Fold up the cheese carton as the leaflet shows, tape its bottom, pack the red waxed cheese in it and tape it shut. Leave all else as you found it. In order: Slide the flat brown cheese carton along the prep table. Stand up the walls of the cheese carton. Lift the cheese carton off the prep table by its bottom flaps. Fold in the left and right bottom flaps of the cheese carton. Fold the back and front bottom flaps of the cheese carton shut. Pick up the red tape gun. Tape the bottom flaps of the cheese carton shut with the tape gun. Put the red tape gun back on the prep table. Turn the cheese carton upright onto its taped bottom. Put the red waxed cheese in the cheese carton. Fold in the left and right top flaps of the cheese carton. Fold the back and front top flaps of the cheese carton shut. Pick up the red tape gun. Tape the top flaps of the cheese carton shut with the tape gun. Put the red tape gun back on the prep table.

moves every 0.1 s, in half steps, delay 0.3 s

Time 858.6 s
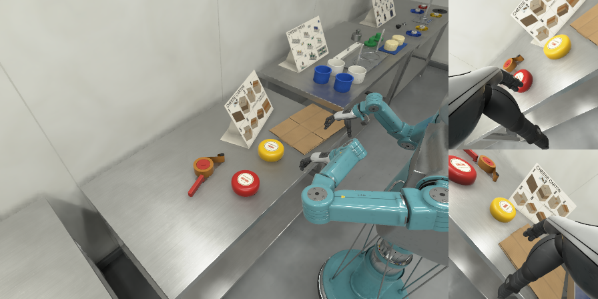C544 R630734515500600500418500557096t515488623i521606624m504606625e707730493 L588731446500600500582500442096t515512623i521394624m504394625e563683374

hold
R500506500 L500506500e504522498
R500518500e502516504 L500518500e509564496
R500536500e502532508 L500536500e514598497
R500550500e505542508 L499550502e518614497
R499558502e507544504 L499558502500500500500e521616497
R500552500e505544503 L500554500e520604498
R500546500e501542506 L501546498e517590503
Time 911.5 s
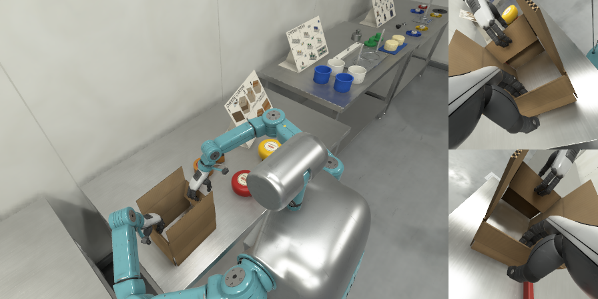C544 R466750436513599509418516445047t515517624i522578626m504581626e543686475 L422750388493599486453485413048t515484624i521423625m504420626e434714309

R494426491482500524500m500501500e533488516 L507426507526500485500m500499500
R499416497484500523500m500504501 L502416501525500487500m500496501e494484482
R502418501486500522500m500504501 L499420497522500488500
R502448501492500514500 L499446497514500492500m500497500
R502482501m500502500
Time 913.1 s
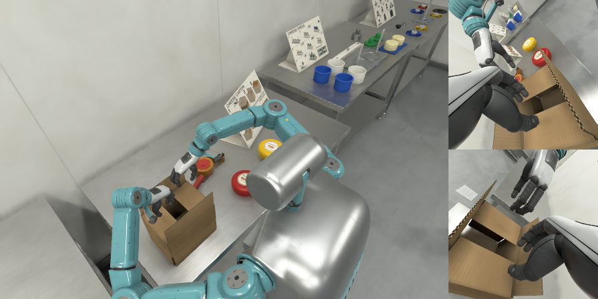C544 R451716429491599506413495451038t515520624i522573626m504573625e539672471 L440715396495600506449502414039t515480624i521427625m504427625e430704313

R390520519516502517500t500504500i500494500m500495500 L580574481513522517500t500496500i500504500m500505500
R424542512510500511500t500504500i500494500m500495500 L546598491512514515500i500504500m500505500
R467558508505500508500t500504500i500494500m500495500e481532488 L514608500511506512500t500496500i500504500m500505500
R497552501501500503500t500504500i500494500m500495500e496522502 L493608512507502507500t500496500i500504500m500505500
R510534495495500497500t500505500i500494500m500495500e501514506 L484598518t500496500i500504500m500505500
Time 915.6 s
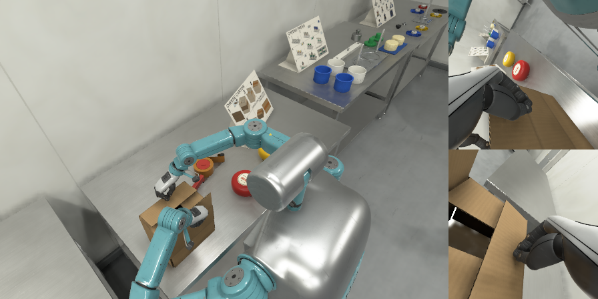C544 R430739425493600506413497451000t513546622i521548625m504549625e522686458 L465733390483597516431500428000t514457623i521449626m504452625e434715305

R503526499 L479496522
R500510500501500503500t500499500 L472498530i500502500
R500504500t501506498i499495498m501498499 L466504536
Rt503521491i497485493m501492496 L463514536
Rt505533481i497477487m502487493 L465526534t500498500m500499501
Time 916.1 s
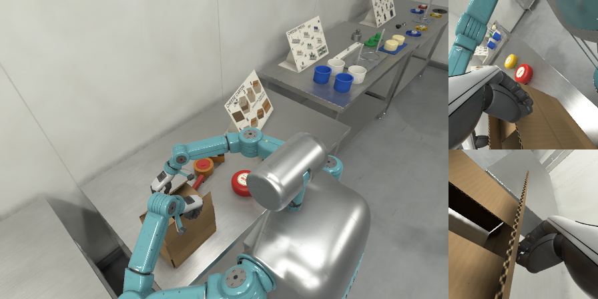C544 R425746431493600507414497450000t514542622i523551626m503551625e518692454 L462725393489599511431500428000t515459623i522449626m504451624e432710312

Rt505527485i499482490m501490495 L469536530i499502499
Rt505519490i502488493m501493496 L475544525
Rt504510494i503495497m501496497 L482546517
Rt504502498i505500500m502499499 L488544509
Rt503494501i506505503m501501501 L493542503
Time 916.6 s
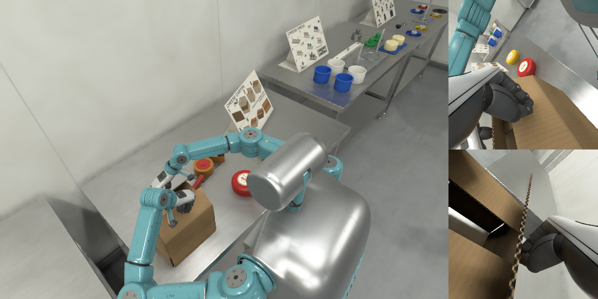C544 R425746432492599507414497450000t510546620i519546624m503550625e519693454 L454729402489599511431501428000t515460623i522450626m504453623e433712318

L497536501t500497499
Ri501504502 L501530498
Rt501504499i500497499m501497499 L502522497t502483493i499511495m500504498
Rt504521491i498486493m501492495 Lt504469484i498520489m501510494
Rt506533482i496477486m502487492 Lt506462478i497525485m501512493
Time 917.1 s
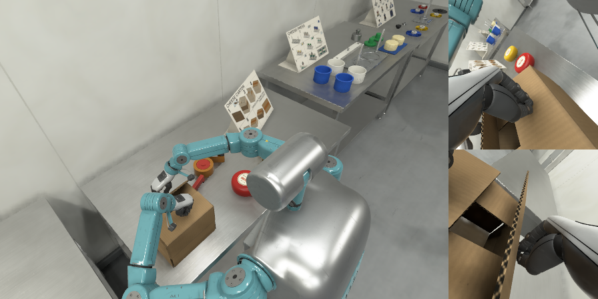C544 R425746431492599507414497450000t512542620i523550626m503551626e519693454 L452738404489599511431501428000t515459624i521450625m504451624e434716317

Rt505529484i495482489
Rt502515492i497492496m501492495 Lt507466480i497525486
R500480504t500506497i501495499m498494497 L497490493
R500444512t499500500i503501502m499497499 L495458485
R500416514t500493502i504505503m501499500e502450504 L494430482499498502500e485460498
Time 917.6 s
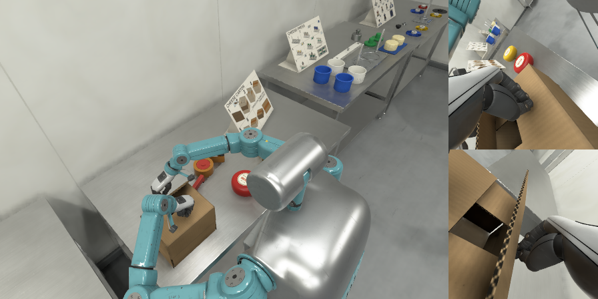C544 R425746431493600507414497450000t515554617i521543622m506550625e519693454 L452739404489599512431501428000t513453622i521452624m504451624e435717317

R502406515t498488504i500507503m500502502 L496418483498496499500t505480489i498515492m500507496e485452502
R509410524498506499500m500501501 L494422494495486492500t503486493i499510495m500505498
R521418534498516499500t497490503i501504501 L489436507491470485500t503488494i500509496m500504498
R536434548496528500500 L487452520488460481500t502495497i500504499m501501500
R550458559493542500500 L486466527488458481500t500504500i499498501m500499501
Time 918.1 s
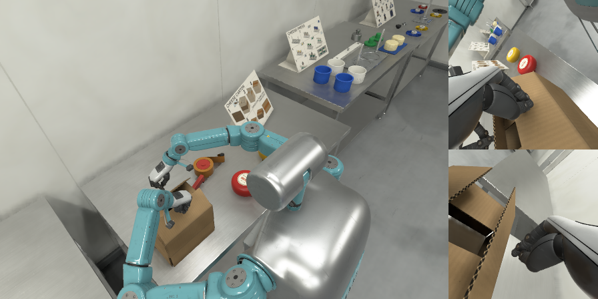C544 R425731434492599507414497450000t514551617i524547625m503549625e519684455 L451727401489599511432500427000t513453622i521452625m504451624e432710317

R560476566493550500500e575462558 L485476528488456481500t500505501i498497501m500499501
R564482568493552500500t496491502i502505501e574462551 L485480528488456478500
R563488570491554499500e571468542 L483480527489456479500t500502500m500499500
R560498575492554497500t496491502i503506502 L483482527488458481500i501498501
R558512581494552499500i503506502 L483482527488458481500
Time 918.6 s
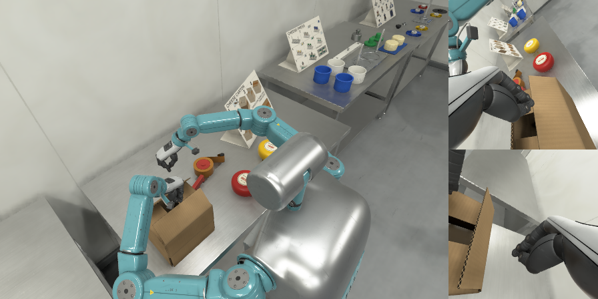C544 R436717447494600505403495476000t514549617i524547624m503548625e532674466 L448715405503600500460501408000t513456622i523452625m503450626e431703323

R552528587494548499500 L485482528488456481500i501497501
R544546588497544498500 L484482525488456481500
R534560585498538496500e525522516 L484484525489456479500
R525570581499530497500i499499500e519524512 L484484525489456479500m500501500
R517576579499524497500i498499499e505530508 L484482525488458481500i500501500
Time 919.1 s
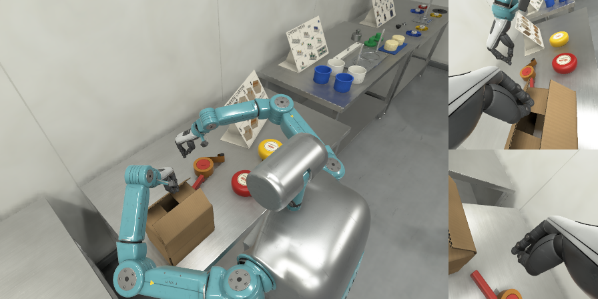C544 R451718467495600501403495523000t514547617i526551626m503547625e549670476 L445710412523597494498494400000t513457621i523450626m503449626e431698329

R515580578499522497500i497498499m500502500 L484482525488458481500
R515580575499522497500t495495502 L484484525488456481500i499501500
R513580574501522498500 L484484525488456481500t500500501i499501500
R513580574501522498500t495484503i499501500m500503501 L485482524488456481500
R512582564501520498500t496490503 L485482524489456479500t500499500m501501499
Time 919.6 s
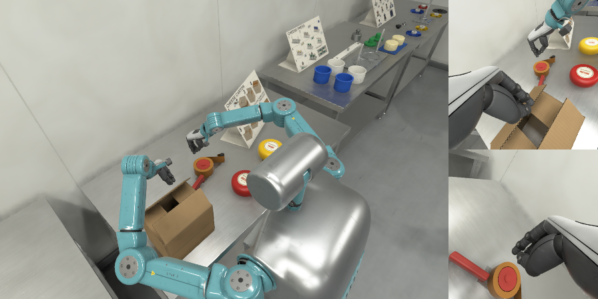C544 R458736488498600500413499549000t514545617i525551625m503548625e552677479 L442705419543590497534481408000t513457622i523450626m503450626e432694335

R509582550500514500500t498492502e481540493 L487482525489458479500t500499500
R504582531500508500500t500498501i499500500 L485482524487458480500
R503582514t502499501 L486484522488456481500
R502564504t503500501 L489488517491466485500
R500530500t503503500i499496499m501497499 L495494508495484492500
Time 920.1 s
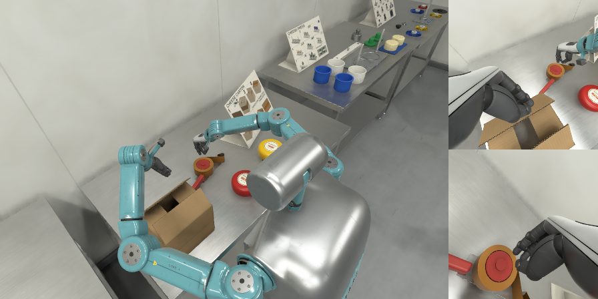C544 R461757506500600499423500563003t509533621i523551625m503551625e549689478 L438700426558581508561462431000t513458622i523451625m503450625e434688342

R498506499t504519494i498486494m501492496
Rt506532485i497477487m501488493 Li500501500
Rt506532484i497479487m501489493
Rt504522489i497486492m500492495 Lt500501500i500498500
Rt503513495i499491496m498494497 Lt512494499i502486503m500497502
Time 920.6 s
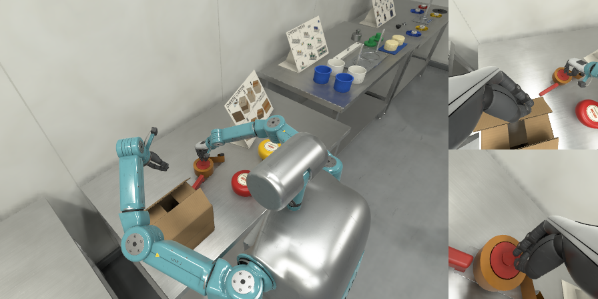C544 R461770508500600500424500565000t512537621i522546624m504548624e547696476 L436697430564575517571451449000t513458622i523451625m504450625e436685346

Rt503506497i501496498m499496498 Lt534482491i504457502m498470508
Rt502499500i502500501m500499500 Lt545467478i506428488m499430500
Rt501492502i502505502m499502501 Lt536457464i503426473m500412481
Rt500491502i500506502m500502501 Lt511454457i500447469m502427469
Rt500494502 Lt498468470m502466479
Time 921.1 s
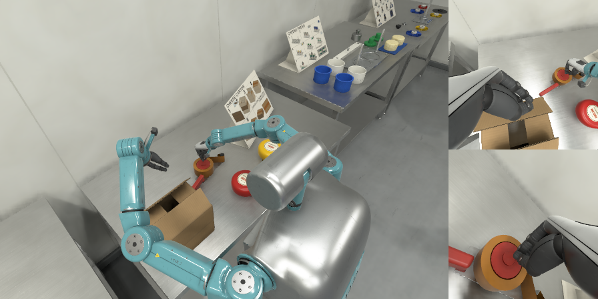C544 R461770507500600500424500564000t511543619i520544623m504549624e547696476 L436697430564575517571451449000t526452622i525435629m503443629e436685346

Lt497483481i499493494m501488489
Rt501500501i500504501 Lt496494494i499507506m501501500
Rt502501501m500499500 Lt501500500i498530515m501518510
Ri500503501 Lt505504504i496550510m501544513
Lt507507506i497547500m500553505
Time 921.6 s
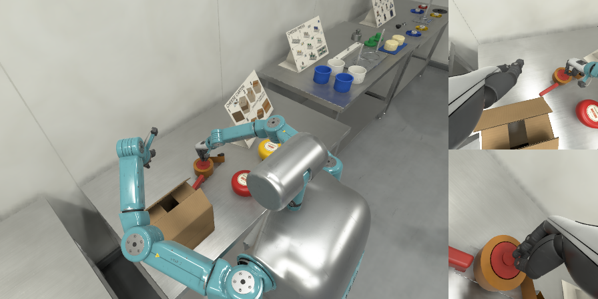C544 R461770507500600500424500564000t512534622i522545624m504551625e547696476 L436697430564575517571451449029t558398575i527358599m504351607e436685346

Rt501501500 Lt506506504i498532491m500543495
Lm500523493
Rt501501500i500502501m500500499 Lt502502501m500510496
Lt500501501m500504498
Rt501501500i501504501
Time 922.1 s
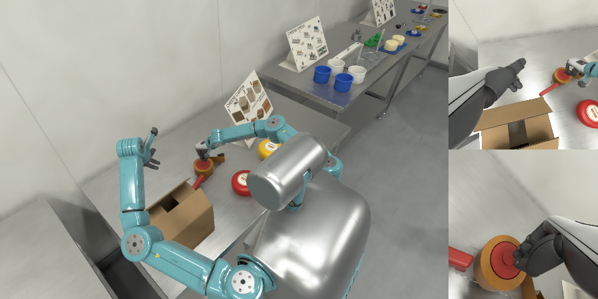C544 R461770507500600500424500565000t513535623i521546624m504550625e547696476 L436697430564575517571451449000t563402578i523414608m505406616e436685346

Rt501493503i501511503m500505502
Rt499475504i502543503m499527504
Rt500446496i502568492m499556498
Rt501439485i499564483m500569485
Rt502453481i497541481m501555480
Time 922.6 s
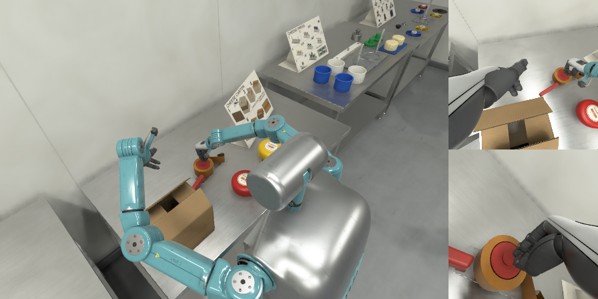C544 R461770507500600500424500565001t514535623i522550625m504550625e547696476 L436697430564575517571451449000t564404579i523419605m505416611e436685346

Rt501475484
Rt501491492i499509492
Rt500497496i500505496
R500506500t500503503i500497503m500497503
R501534494500498500500t500504505i500496504m500495505
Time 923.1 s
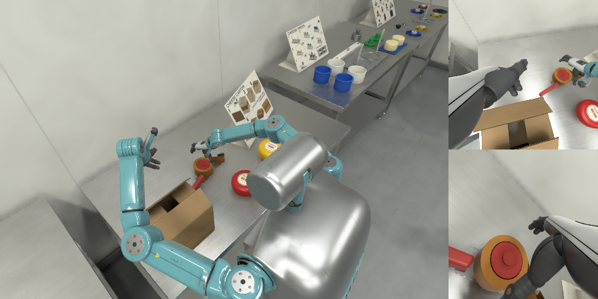C544 R461770507500600500424500564096t515467610i521625611m504627611e547696476 L436697430564575517571451449000t564404580i523419605m505416611e436685346

R503564488500494500500t500504504i500495504m500495504
R502564489t500504503i500494504m500494504
R500546496t500504502i500495504m500494504
R500522500t500503502i500495504m500495504
R500508500t500502501i500496503m500496503
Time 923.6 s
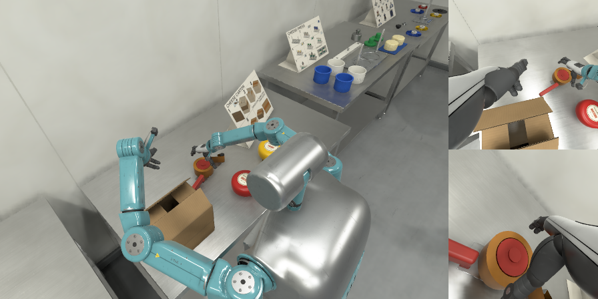C544 R462776506500600500422500563096t515468611i521625612m504626613e546700475 L436697429564575517571451449000t564404580i523419605m505416611e436685346

R498500499t500502502i500495504m500495504
Ri500495503m500495503e497492501
Rt500502501i500495503m500495503
Rt500502501i500499501m500495503
Rt500504502m500496503
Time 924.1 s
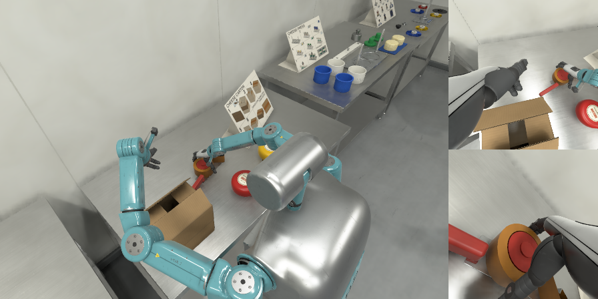C544 R462783506500600500422500562096t515472614i521618617m504618618e545704474 L436697430564575517571451449000t564404580i523419605m505416611e436685346

Rt500504503m500496503
Rt500505503m500495503
Rt500505502m500494502
Rt500504502m500494501
Rt500503502m500499500
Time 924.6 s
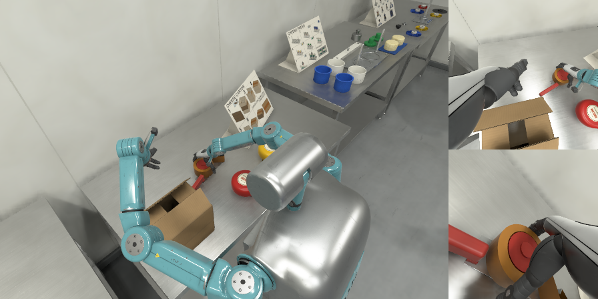C544 R462783506500600500422500562096t515477617i521616619m504611623e544703474 L436697430564575517571451449000t564404580i523419605m505416611e435685346

Rm500501500
Rt500504503
Rt500505503
Rt500506503
Rt501517504i500487505m500493501
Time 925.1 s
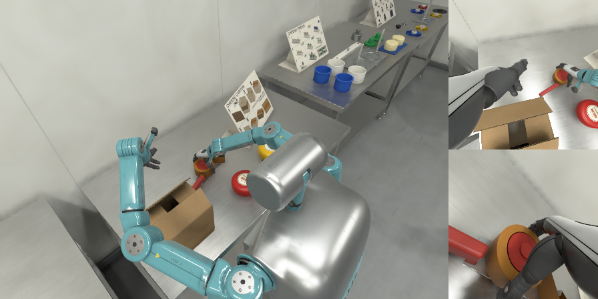C544 R462783506500600500422500562096t515482620i521615619m504608624e544703474 L436697430564575517571451449000t564404580i523419605m505416611e436685346

Rt501533505i500475508m500486502
Rt502547502i499467507m500480501
Rt501542501m501481501
Ri499471505m501481501
Ri499474505
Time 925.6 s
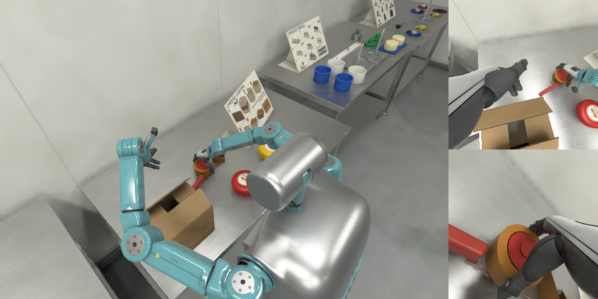C544 R462782506500600500422500562096t515489623i521612621m504607625e544703474 L436697430564575517571451449000t564404580i523419605m505416611e435685346

Rt501540501
hold
R503488499
R503458499
R499426502
R497408501
R498410499
